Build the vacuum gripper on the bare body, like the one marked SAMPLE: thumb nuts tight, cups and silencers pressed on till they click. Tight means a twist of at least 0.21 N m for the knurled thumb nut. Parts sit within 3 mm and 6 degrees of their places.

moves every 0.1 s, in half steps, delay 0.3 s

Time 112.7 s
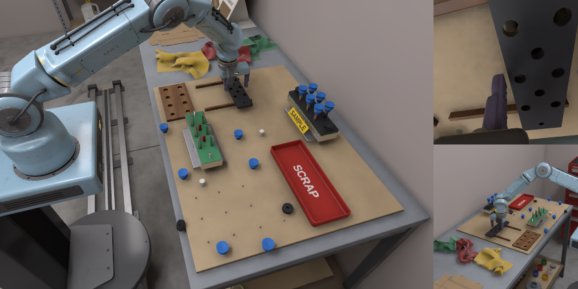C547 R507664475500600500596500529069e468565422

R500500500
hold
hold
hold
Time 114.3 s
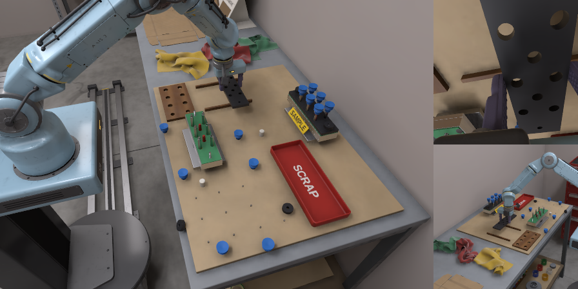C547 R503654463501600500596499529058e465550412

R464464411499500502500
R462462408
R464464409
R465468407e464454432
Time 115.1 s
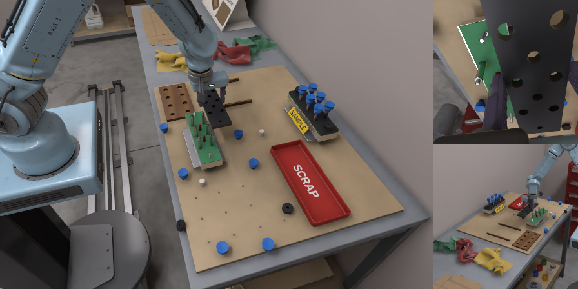C547 R487640423500600500596500529058e452525385

R484512460
R489524475
R495526488
R499520497
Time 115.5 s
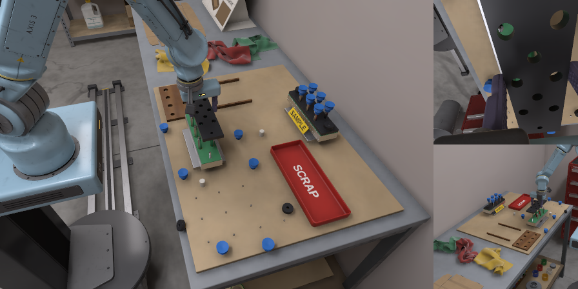C547 R481636406500600500596500529058e445519375

R500510500
R500504500
hold
hold
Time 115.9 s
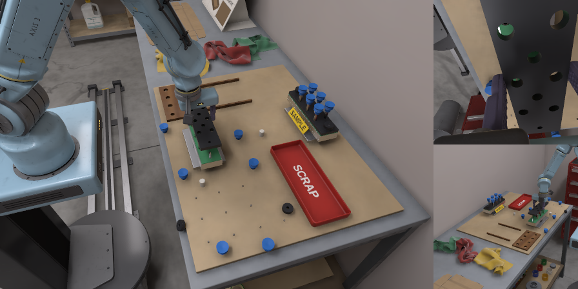C547 R480641404500600500596500529058e447521375

hold
R502504501
R501508503
R499510502
R500510500
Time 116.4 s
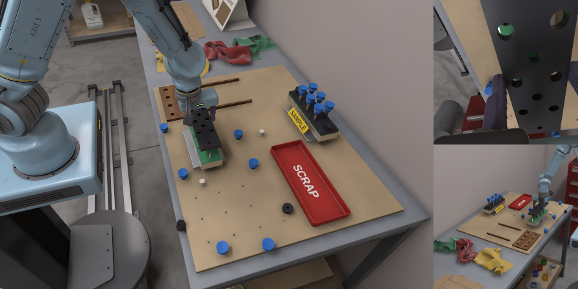C547 R480642404500600500596500529058e448521375

R500508500
hold
hold
R500500500
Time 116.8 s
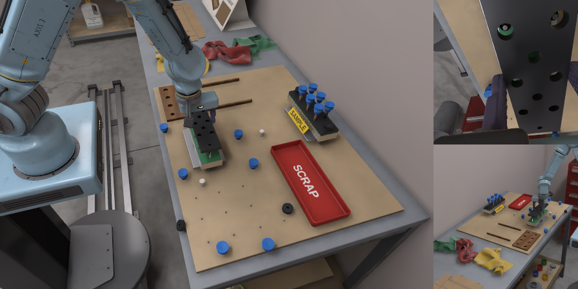C547 R480644404500600500596500529058e449522376

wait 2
R498500499
R498502499
R498504499
R500504500
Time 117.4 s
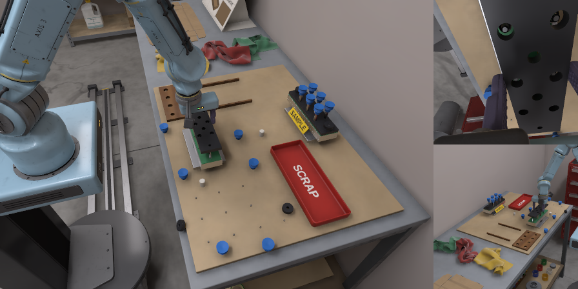C547 R480644404500600500596500529058e450523376

R500504500
R502504501
R500506500
R500508500
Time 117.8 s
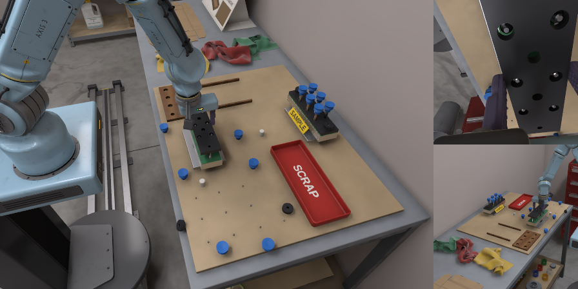C547 R480645404500600500596500529058e450523377

R500510500
R500512500
R500510500
R500506500
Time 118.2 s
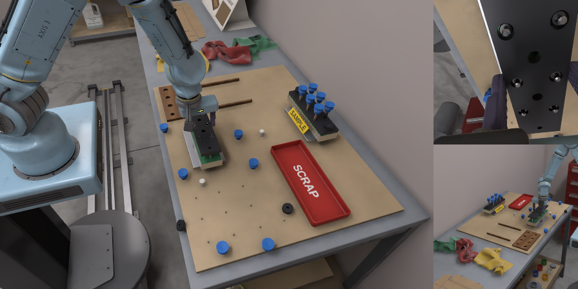C547 R480647404500600500596500529058e451524377

R500504500
R500504500
R500506500
R500510500
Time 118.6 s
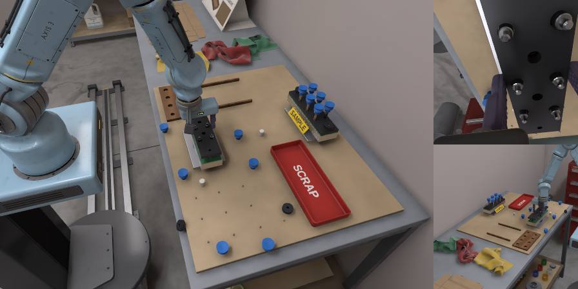C547 R480649404500600500596500529058e453525378

R500512500
R500510500
R498510499
R498510499
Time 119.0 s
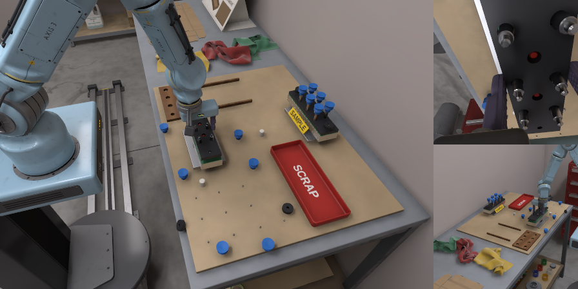C547 R480651404500600500596500529058e454526379

R500510500
R502508501
hold
R500500500
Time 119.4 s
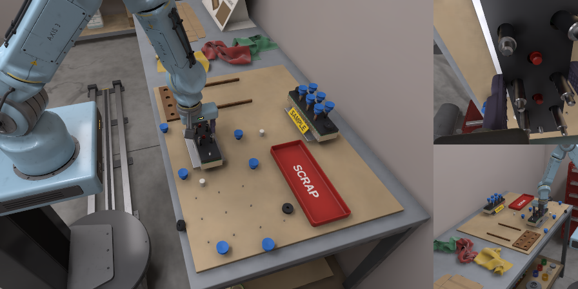C547 R479654404500600500596500529058e455528380

hold
hold
R500502500500500500514
R500502500500500500510
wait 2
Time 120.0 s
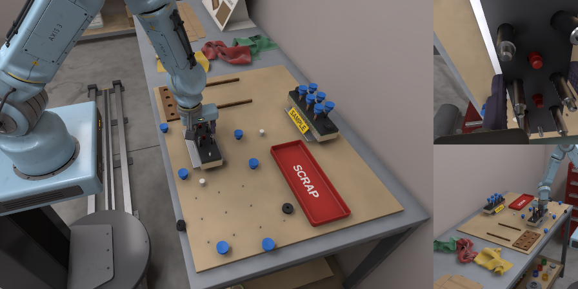C547 R480654404500600500596500529058e456528381

hold
R496498500
R494492499
R496480500
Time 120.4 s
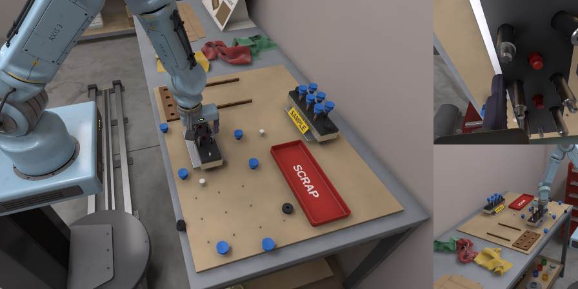C547 R480655404500600500596500529068e456529381

R501466498
R511450490
R520444482500504500500
R530460473500514500500
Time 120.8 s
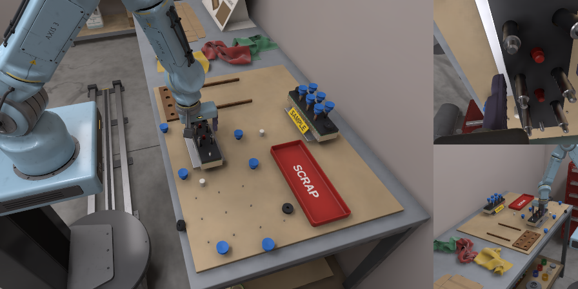C547 R479653404500600500596500529068e455527381

R538480467500526500476
R553492455500534500500
R568492440500538500500
R574494435502538501500
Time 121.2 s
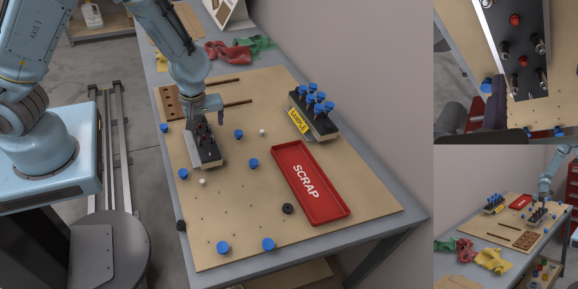C547 R484642399500600500598500522068e449522373

R573494436500538500500
R572496438500538500500
R573496439500538500500
R568498440500538500500
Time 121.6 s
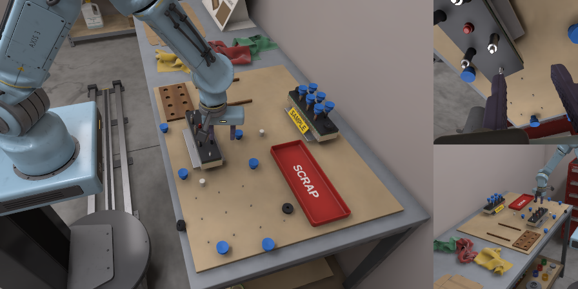C547 R498641387500600501600500494044e452525366

R564498443498538499500
R563508445498538499500
R563522445500536500500
R563540445500536500500
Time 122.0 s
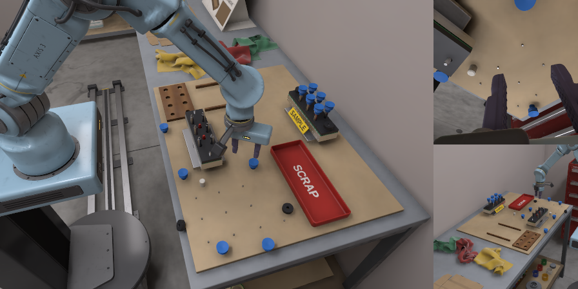C547 R513640374500600501594500466044e456531360

R562554446500538500500
R559560451500536500500
R552556456498534499500
R541548466498530499500
